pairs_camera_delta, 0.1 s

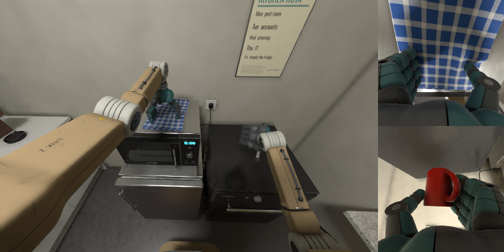R 382 61 757, 24 1 97, -95 -22 24, 69, tips 0 -54 180, 43 41 183, 14 41 183, -14 41 183, -43 41 183. L -143 -64 777, -1 74 67, 100 4 -2, 121, tips 0 75 180, 43 -72 184, 14 -72 184, -14 -72 184, -43 -72 184. Head 2 42. Camera 794, 0 -74 -67

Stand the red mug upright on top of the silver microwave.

R: position x=-21 y=-42 z=-18 rotation rx=-0.2 ry=-6.7 rz=-6.0 grip=-15 thumb thumb_x=+0 thumb_y=+23 thumb_z=-4 index index_x=+0 index_y=-10 index_z=-2 middle middle_x=+0 middle_y=-10 middle_z=-2 ring ring_x=+0 ring_y=-10 ring_z=-2 little little_x=+0 little_y=-10 little_z=-2 | L: position x=-21 y=-1 z=+3 rotation rx=+0.0 ry=-0.5 rz=+0.3 grip=-2 thumb thumb_x=+0 thumb_y=-2 thumb_z=+1 index index_x=+0 index_y=+0 index_z=+0 middle middle_x=+0 middle_y=+0 middle_z=+0 ring ring_x=+0 ring_y=+0 ring_z=+0 little little_x=+0 little_y=+0 little_z=+0
